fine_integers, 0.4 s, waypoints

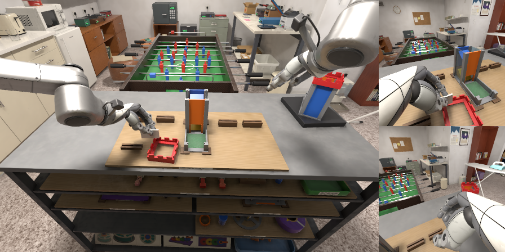R 632 -249 248, 38 43 -82, 73 -69 -3, 38, tips 14 24 134, 26 78 135, 7 78 135, -11 43 72. L 591 132 97, 0 -52 -85, -100 5 -3, 0, tips 18 -46 133, 25 -62 133, 7 -60 132, -11 -43 71. Camera 141 0 485, 78 0 -63, 0 -100 0
63218,-24885,24831,-25471,-10850,-7901,3803,1413,2372,13434,2571,7775,13532,668,7813,13486,-1091,4337,7181,59129,13218,9745,18570,-19706,5530,0,1793,-4639,13328,2533,-6159,13348,652,-6047,13186,-1090,-4348,7117

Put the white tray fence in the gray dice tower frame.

63225,-24920,24811,-25462,-10852,-7900,3860,1454,2445,13428,2523,7833,13536,668,7869,13496,-1093,4336,7190,58246,-437,10138,18260,-20073,5818,0,2273,-6744,12369,2313,-5197,12967,592,-5142,12720,-1088,-4348,7126
